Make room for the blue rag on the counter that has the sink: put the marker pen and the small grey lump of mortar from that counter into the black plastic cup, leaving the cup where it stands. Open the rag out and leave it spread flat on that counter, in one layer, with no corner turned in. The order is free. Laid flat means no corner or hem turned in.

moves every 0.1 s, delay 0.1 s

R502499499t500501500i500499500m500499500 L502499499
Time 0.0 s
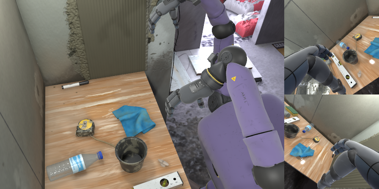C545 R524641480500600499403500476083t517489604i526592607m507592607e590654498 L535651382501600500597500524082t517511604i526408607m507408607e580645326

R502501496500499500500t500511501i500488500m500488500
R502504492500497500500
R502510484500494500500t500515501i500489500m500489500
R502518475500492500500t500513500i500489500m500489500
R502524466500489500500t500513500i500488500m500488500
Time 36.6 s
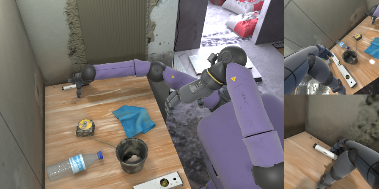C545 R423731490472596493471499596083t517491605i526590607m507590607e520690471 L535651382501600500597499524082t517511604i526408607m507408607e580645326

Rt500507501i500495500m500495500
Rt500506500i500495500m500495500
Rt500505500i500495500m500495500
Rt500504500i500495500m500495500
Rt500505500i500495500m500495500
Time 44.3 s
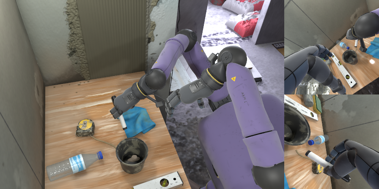C545 R481691411454583532431490428011t517519606i526545607m507545607e547658482 L535651382501600500597499524082t517511604i526408607m507408607e580645326

R510498471503483507500e490504494
R510499471503483506500e493501492
R511499471504483506500e493500491
R511500472504483506500
R509499474503485506500
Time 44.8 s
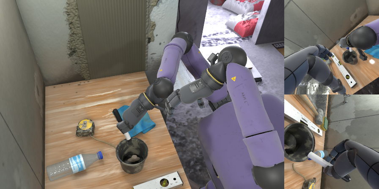C545 R485690395437575520459489410011t517519606i526545607m507545607e544658478 L535651382501600500597500524082t517511604i526408607m507408607e580645326

R508499478502487505500
R506499484502490504500
R504499490501494502500
R503499495501497501500
hold
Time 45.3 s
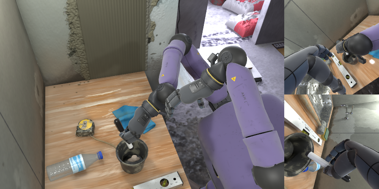C545 R487690388430570512474490404011t517519606i526545607m507545607e542658476 L535651382501600500597499524082t517511604i526408607m507408607e580645326

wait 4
R500499500
hold
hold
hold
R502502499
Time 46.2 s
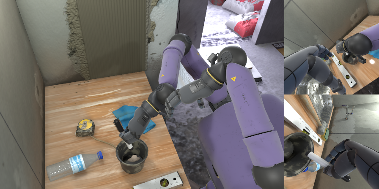C545 R487691388430570512474490404011t517519606i526545607m507545607e542658476 L535651382501600500597499524082t517511604i526408607m507408607e580645326

R503506499
R503513499e490510501
R503518498e485515501
R503524498e486514500
R504525498e489511499
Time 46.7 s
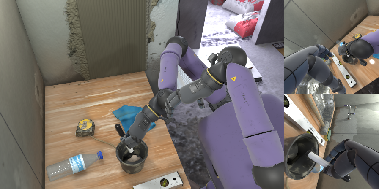C545 R487699387430570512474490404011t517519606i526545607m507545607e538663477 L535651382501600500597499524082t517511604i526408607m507408607e580645326

R504525499
R504523499
R503519499
R502514499
R501509499
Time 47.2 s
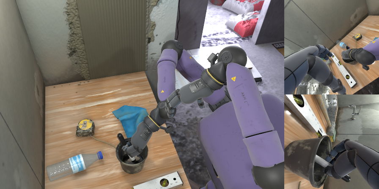C545 R489711387430570512474490404011t517519606i526545607m507545607e534666476 L535651382501600500597499524082t517511604i526408607m507408607e580645326

R501504499t499509498i500495497m500497498
Rt500503499i500498499m500499499
Rt500499500i500501500m500501500
R501499500t500497500i500503500m500503500
Rt500495500i500505500m500505500
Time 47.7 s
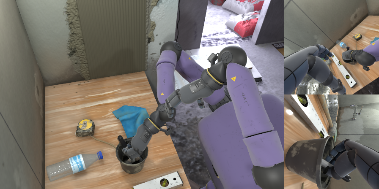C545 R488713387430570512474491404014t517517606i526547607m507547607e534667476 L535651382501600500597500524082t517511604i526408607m507408607e580645326

Rt500491500i500517500m500515500
Rt500496500i500515500m500514500
Rt500502500m500511500
Rt500506500
Rt500506500
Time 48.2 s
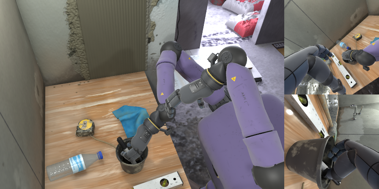C545 R488713387430570512474491404033t517514606i526563607m507563607e534667476 L535651382501600500597499524082t517511604i526408607m507408607e580645326

hold
hold
hold
hold
R504495499
R507490498
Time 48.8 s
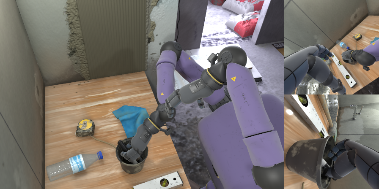C545 R488713387430570512474491404030t517517606i526563607m507563607e534667476 L535651382501600500597499524082t517511604i526408607m507408607e580645326

R512483499
R514478501500500499500
R512476508499500496500
R506478518498500492500t500495500i500506500m500506500e510503520
R497483531498499488500t500490500i500510500m500510500e508514530
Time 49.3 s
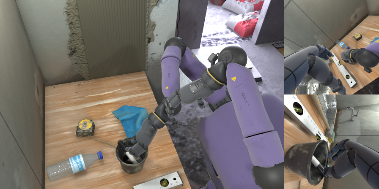C545 R494703389433573512473491404030t517517606i526563607m507563607e540663481 L535651382501600500597499524082t517511604i526408607m507408607e580645326

R489489541498499485500e507522535 Lt500495501i500506500m500506500
R485492547497499482500e506526533 L499502502500502501500t500489501i500512500m500512500
R484494549497499481500e504527528 L496506504501504501500t500489501i500512500m500512500e498501496
R483495549497498482500 L492513508502508501500t500487500i500512500m500512500e498500493
R483498548497498482500 L489519512502511502500t500496500i500502500m500501500e497501491
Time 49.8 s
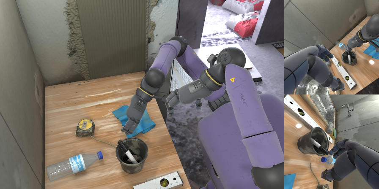C545 R487699413457590506473493404049t517508606i526573607m507573607e543676497 L533653383500600501598500520065t517500606i526420607m507420607e580645325

R482505546498498483500 L485525515502514503500t500485500i500510499m500505500e489507490
R481512545499499484500 L482529517503516503500t500495500i500503500m500501500e481513490
R480518544499499486500 L480530518503517503500t501483499i500512499m500506500e477517491
R480522542499499487500 L481530518503517503500t500503500i500502500m500502500e476518493
R482522538500499488500 L482530519503517503500e476519494
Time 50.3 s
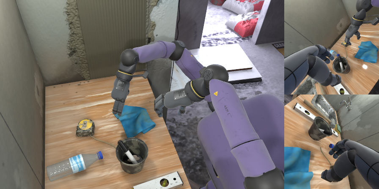C545 R478706438486599501474497403050t517507606i526573607m507573607e542686502 L523668393496600506600504492041t517485606i526428607m507428607e571651320

R485519532500499490500 L481530519503516503500i500498500m500498500e480518496
R490514522500499494500 L481530518503516503500e483516499
R494508514500499496500 L481530518503517503500e481520499
R498502506 L480530518503516503500e478524502
L478531517503515502500e477527505
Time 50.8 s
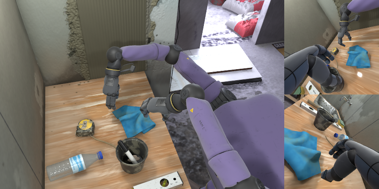C545 R471714451500600499476499403050t517507606i526573607m507573607e539689501 L512685404494599512592510462049t517492606i526427606m507427606e561661320

L477532517501514500500
L475533517500512499500
L472534517499510498500
L471534515497509497500
L474531513497508496500
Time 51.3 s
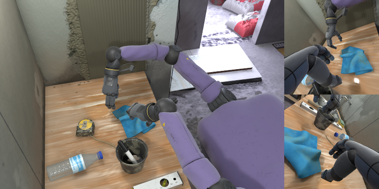C545 R471715451500600500476500403050t517507606i526573607m507573607e540689501 L498703414499599513581509442050t517492606i526427606m507427606e550678330

L478526511498506497500
L485517508499504498500
L491510505499503499500
L497504501
hold
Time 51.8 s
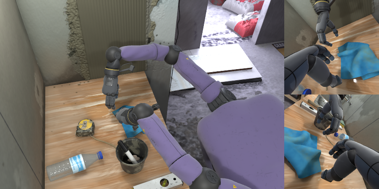C545 R471715451500600500476500403050t517507606i526573607m507573607e540689501 L488714419505599510575502434050t517492606i526427606m507427606e549687342

hold
hold
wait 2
L503498499
L504497498
hold
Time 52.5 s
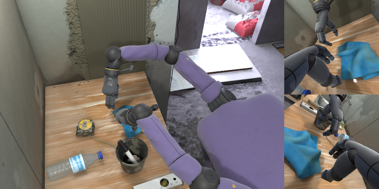C545 R471715451500600500476500403050t517507606i526573607m507573607e540689501 L488714418505599510575503434050t517492606i526427606m507427606e549687341

hold
hold
R502501499 L502501500
R505508499 L505508502
R507517500 L507517504
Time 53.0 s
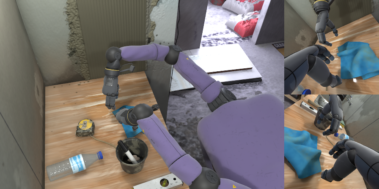C545 R472716451500600500476500403050t517507606i526573607m507573607e540690501 L489716419505599510576503435050t517492606i526427606m507427606e548687340

R508524501 L507524504
R506527500 L506527502
R504524499 L504523501
R503518499 L503517500
R502510500 L503509499
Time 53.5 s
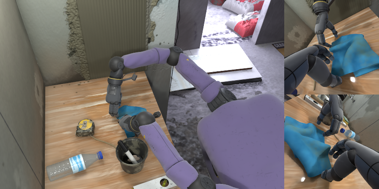C545 R474729451500600500476500403050t517507606i526573607m507573607e542695505 L491728420505599510576503435050t517492606i526427606m507427606e546693337

R501504500 L502504499
R501501499 L501502499
R501502499 L502502500
R502502499 L502501500
R502502500t500505500i500495500m500495500 L502501499t500495500i500505500m500505500
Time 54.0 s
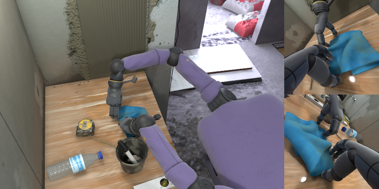C545 R474731451499600499476499403050t517507606i526573607m507573607e542695505 L491731421505599510576503435050t517492606i526427606m507427606e546694337

hold
R501502500i500495500m500495500 Lt500495500i500505500m500505500
Rt500504500i500495500m500495500 Lt500496500i500505500m500505500
Ri500495500m500495500 L501500500t500496500i500505500m500505500
Rt500504500i500495500m500495500 L501501500t500496500i500505500m500505500
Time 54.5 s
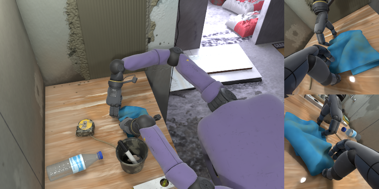C545 R474731451499600499476499403038t517513606i526566606m507566606e542695505 L491731420505599510576503435036t517486606i526434607m507434607e546694337

Rt500504500i500495500m500495500 Lt500496500i500505500m500505500
Rt500504500i500495500m500495500 L502502499t500496500i500505500m500505500
Rt499505500i500495500m500495500 Lt500496500i500505500m500505500
Ri500496500m500496500 Lt500495500i500505500m500505500
Rt500505499i500496500m500496500 Lt500495500i500505500m500505500
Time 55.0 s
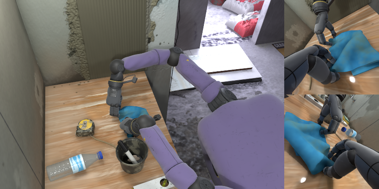C545 R474731451499600499476499403025t517519606i526560606m507560606e542695505 L491731421505599510576503435024t517481606i526441606m507441606e546694337

Rt500505500i500496501m500496501 Lt500494499i500504500m500504500
Rt500505500i500496501m500496501 Lt500495499i500504500m500504500
Rt500504500i500496500m500496500 L502501499t500495500i500504501m500504501
Rt500505500i500495500m500495500 Li500504500m500504500
Rt500505500i500495500m500495500 L502502499t500497500i500504500m500504500
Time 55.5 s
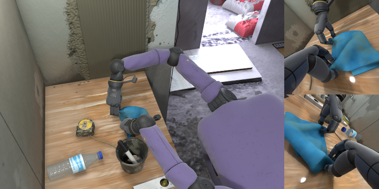C545 R474731451499600499476499403013t517525606i526554606m507554606e542695505 L491731421505599510576503435011t517474606i526447606m507447606e546694337

Rt500505500 Lt500495500i500505500m500505500
Rt500505500i500501500m500496500 Lt500495500m500501500
Rt500505500m500495500 Lt500495500i500505500m500499500
Rt500505500 Lt500495500i500505500
Rt500506500 Lt500494500
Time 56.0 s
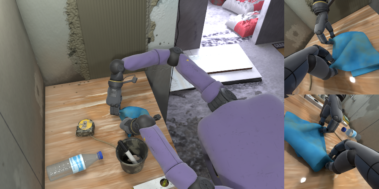C545 R474731451500600499476499403004t517531606i526551607m507551607e542695505 L491731421504599510576504435004t517469606i526449607m507449607e546694337

Rt500507500 L502502499t500494500i500506500
R501502501t500507499 Lt500493500
Ri500502500m500497500 L502502499
Rt501515494i500491496m500494498 Lt500498498
Rt503527487i500483492m500490496 Lt500487496i500509497m500506498
